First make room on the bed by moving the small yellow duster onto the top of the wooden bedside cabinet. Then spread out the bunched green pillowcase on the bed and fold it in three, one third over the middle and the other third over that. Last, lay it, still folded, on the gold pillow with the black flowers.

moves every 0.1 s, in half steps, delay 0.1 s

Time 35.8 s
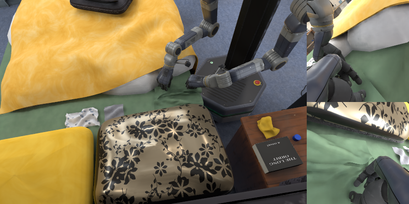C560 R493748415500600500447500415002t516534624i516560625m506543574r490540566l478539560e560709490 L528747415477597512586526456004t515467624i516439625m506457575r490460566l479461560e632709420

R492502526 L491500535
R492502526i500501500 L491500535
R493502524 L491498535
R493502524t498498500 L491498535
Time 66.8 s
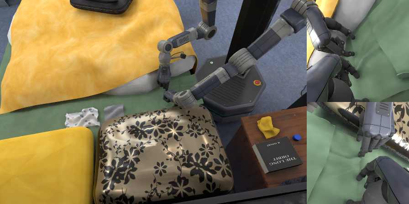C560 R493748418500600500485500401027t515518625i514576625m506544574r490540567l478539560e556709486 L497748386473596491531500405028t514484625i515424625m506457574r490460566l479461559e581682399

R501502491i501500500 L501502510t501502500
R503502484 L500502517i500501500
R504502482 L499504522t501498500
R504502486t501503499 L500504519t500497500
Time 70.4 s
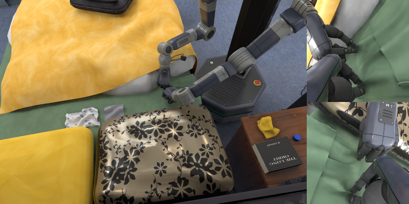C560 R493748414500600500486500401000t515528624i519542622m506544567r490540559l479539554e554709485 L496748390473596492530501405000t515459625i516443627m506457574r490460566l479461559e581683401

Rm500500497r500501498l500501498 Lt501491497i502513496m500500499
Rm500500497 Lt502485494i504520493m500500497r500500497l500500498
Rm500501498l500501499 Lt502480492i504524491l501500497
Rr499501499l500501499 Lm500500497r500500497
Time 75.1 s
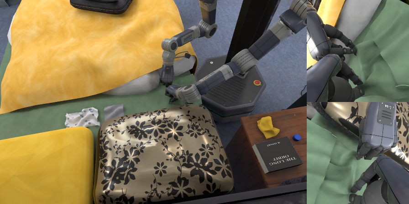C560 R496743414493600499486498401000t514530624i519543623m506545563r490543556l478542551e557709490 L499743391467594491530501405000t513460625i516446626m506455563r490458557l479458551e587690405

R504498501501500502500
R509492501500500506500 L507492502499500504500
R515486505498500513500 L515484501500500511500
R528478507498500524500e501488570 L528474501498502518500
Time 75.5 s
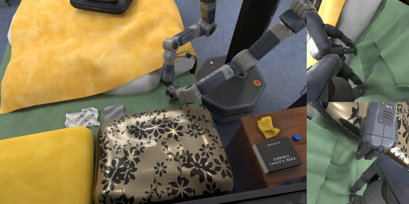C560 R497742415490599499485497401000t514530624i519543623m506545563r490543556l478542551e557709492 L500742391465593491530502405000t513460625i516446626m506455563r490458557l479458552e587691406

R539470508496500531500e498480590 L539466501497502522500
R543468508496498535500 L544466504497502527500t503488496i502513495
R546472509496498535500 L546470505497502527500t503486496i503515495
R552480509496500535500 L550478504497502527500t503485495i503517494r500499499
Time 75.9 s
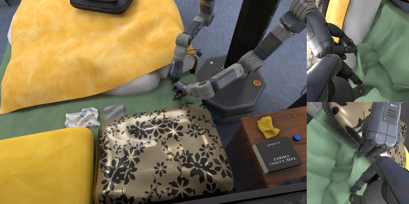C560 R505735416463593495488490401000t514530624i518543623m506545563r490543556l478542551e557703514 L508734392447584489528505404000t513460625i516445627m506455563r490458557l479458552e602702412

R554488509496500537500 L553484505497502529500t503483494i503519493l500500499
R554492509496498537500e511470549 L553492505497502529500t503481493i503520492
R554496509496498537500e516474539 L553498505497504527500t504479492i504522491
R551506507497500539500e524478526 L551506506497504527500
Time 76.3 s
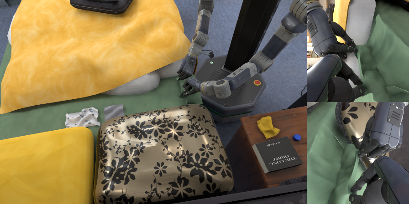C560 R516732418440579492493484402000t514530624i518544623m506545563r490543556l478542551e559697525 L519731393430571488525508403000t513460625i516446626m506455563r490457556l478458551e618708417

R549514506497500539500e522486515 L549512506497502529500
R549520506496500537500 L549520506497502529500
R547524507496498537500 L546526505497502527500
R540526505496498535500 L540528505496502525500
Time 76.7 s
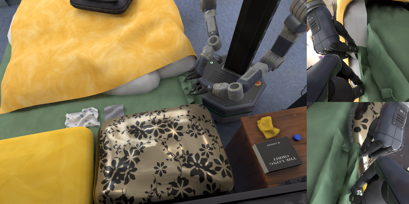C560 R526736419420559490498480402000t514530624i518544623m506545563r490543556l478542551e562695527 L529735394417554488521511403000t513460625i516446626m506455563r490457556l478458551e633710421

R533526503496500531500 L533528503497502522500t504482494i504520493
R522522503495500523500 L524524502498500518500t503487496i502514495
R515516501497500516500 L515516501498500511500t503489497i502512496
R507508502 L507508502i502513496l500500501
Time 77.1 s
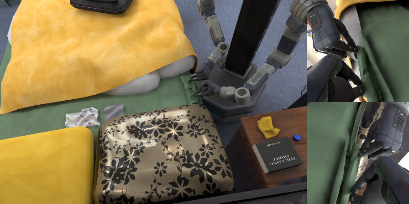C560 R531740420411543488502477403000t514530624i518544623m506545563r490543556l478542551e558697524 L534739395410543487519511402000t513460625i516445627m506455563r490457556l478458551e640709423

R503502501501500502500
L501500502
Lr500500501
hold
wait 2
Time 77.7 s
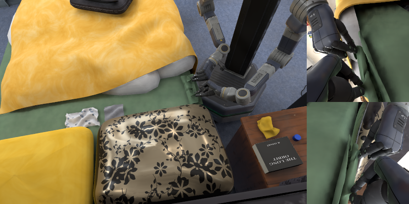C560 R531741420410542488502478403000t514530624i518544623m506545563r490543556l478542551e558698523 L535740395410543488519511402000t513460625i516445626m506455563r490457557l478458552e640709423

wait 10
Rt502516495i501490495m500500501r500500501l500500501 Lt503491497i502510497m500500501r500501500l501501501
Rt502508498i499504500m500499505r500498503l501499503 Lt502501499i500501499m500501505r499501502l501502502
Rt501498500i497519503m500498508r500499505l501498507 Lt502511499i499490499m500501509r500501505l501502506
Rt501493501i496523502m500500506r500499505l500499504 Lt502514499i499487499m500499507r500502508l500501504
Ri497520501m500500506 Lt501513500i499485499m500500506
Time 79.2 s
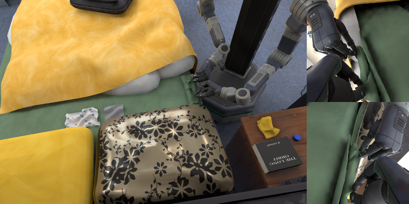C560 R531741420410542488502478403007t515529624i516560626m506544570r490541561l479540556e558698523 L535740395410543488519511402006t515469624i516439626m506456571r490459562l479460556e640709423

Ri499509500m500499503r500500502l500500502 Lt500506500i499491500m500500502l500500502
Rm500500502r500500502 Lm500500501
Rm500500501r500500502 Lm500500501r500500501
Rr500500502l500500501 Ll500500501
hold
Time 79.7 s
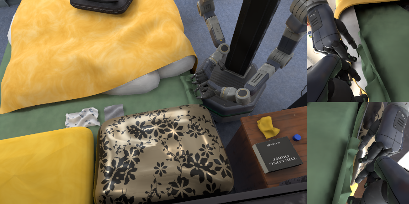C560 R531741420410542488502478403017t515524625i515569626m506543574r490541565l478540559e558698523 L535740395410543488519511402017t515475624i515431626m506456574r490460566l478460559e640709423

Rr500499501l501500501
Rr500499501 Ll501500501
Rl501499501
hold
R503498501t500499500i500501500 L503498501t500501500i500499500
R508496504 L508498499
R515494507t500498500i500502500 L517496500t500502500i500498500
R524494508 L527492499
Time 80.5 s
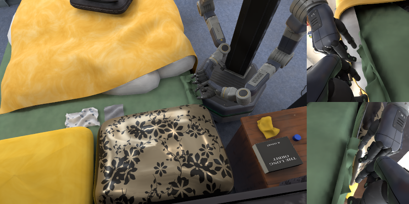C560 R533740421410542488502478403018t515523625i515570626m506543574r490540566l479539560e558697524 L536739395410543488519511402019t515476624i515430626m506456574r490460566l479461560e641709424

R529492511 L532490499t500503500i500498500
R530490513499500498500 L533488497501500497500
R522484515495500493500 L525488500502500493500i500498500
R508482516493500486500 L513484500503500484500
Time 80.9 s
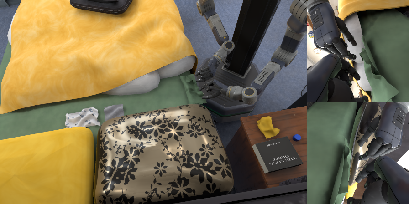C560 R539738423411544487502476403020t515522625i515571626m506543574r490540566l479539560e558696526 L543737394411545488519511403022t515479624i515427626m506456574r490460566l479461560e646709425

R494478519490502478500 L501480502504500475500t501502500i500498500
R482476521488502470500 L488476502506498468500
R474472522485502469500 L484474502507498466500t500503500i500498500
R471472521485504469500 L482474502506498464500
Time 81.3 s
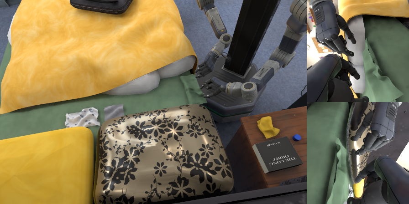C560 R536733427422560484495468405020t515522625i515571626m506543574r490540566l479539560e557689534 L542733395424564489522511403025t515481624i515425626m506456574r490460566l479461560e639709423

R473472520485504469500 L482476502506498464500t500502500i500498500
R474472522485502469500 L482476502506498464500
R474474522485502469500e497454539 L484478502506498464500t500502500
R473474520486502471500 L484478502507498466500i500499500
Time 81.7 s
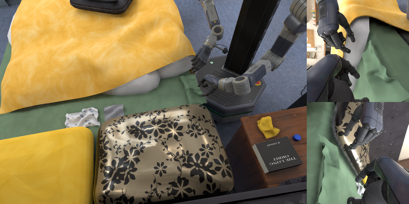C560 R530728432438575478484460410020t515522625i515571626m506543574r490540566l479539560e556680543 L538729395444583492527509404028t515483624i515423626m506456574r490460566l479461560e625709419

R478478516489502474500 L487480500505498473500t500501500
R487484511491502482500 L492486501503498480500
R494490508495502491500 L496492499502500489500
R497496503
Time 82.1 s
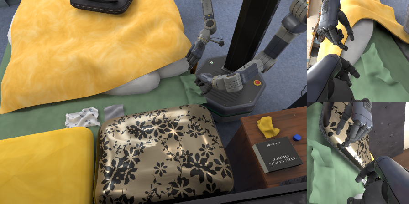C560 R527725434449582473477457413020t515522625i515571626m506543574r490540566l479539560e555674547 L537726395458591495529508405029t515484624i515423626m506456574r490460566l479461560e616707416

hold
hold
R503500501
hold
hold
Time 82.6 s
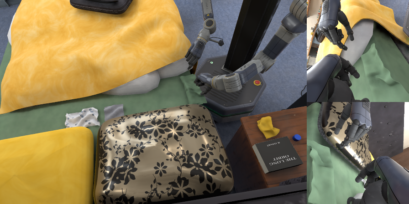C560 R527725434449582473477457413020t515522625i515571626m506543574r490540566l479539560e555674547 L537726395458591495529508405029t515484624i515423626m506456574r490460566l479461560e616707416

hold
L499508498500500494500t500495500i500506500
L496520495500500487500t500491500i500510500
L490536491499500479500t500496500i500504499
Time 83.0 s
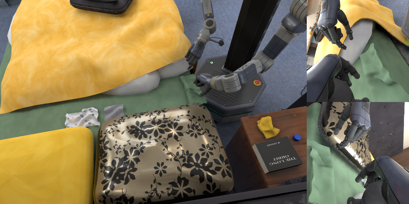C560 R527725434449582473477457413020t515522625i515571626m506543574r490540566l479539560e555674547 L536728394463593495529506404022t515479624i515428626m506456574r490460566l479461560e614707415

L489550487499500473500t501491499i501509498m500500498r500500498l500500498e458486489
L489554487501502472500t500497500i500503500m500501500r500500499l500501500
L490550491502502476500t500497500r500500501
L495542493501500485500t500498500i500501500m500500501r500500501l500500501
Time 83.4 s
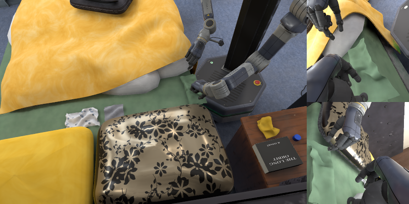C560 R527725434449582473477457413020t515522625i515571626m506543574r490540566l479539560e555674547 L534740392482598496529501404014t515474624i516433625m506457574r490460566l479461559e606703412

L499534496499500492500t501490498i501510498m500500498r500500498l500499498
L499524498499500496500t500499500i500502500m500499500r500500499l500499500
L500514500499500498500t499502501i499497501r500500501l500500501
L500506500m500500501
